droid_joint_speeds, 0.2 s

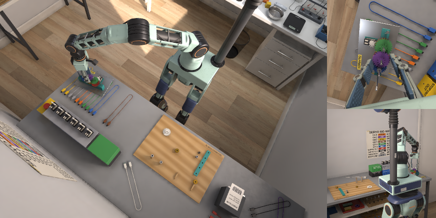R joints 33 58 -31 71 31 59 -15, 428 -472 112, 0 0 -100, 79 61 0, 50. Torso joints 406. Base. Camera 781 187 1173, -39 -14 -91, -56 82 11

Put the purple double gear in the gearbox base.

[0.00, -0.01, 0.01, 0.00, -0.01, 0.00, -0.04, 0.53, 0.000, 0.000, 0.000, 0.00]
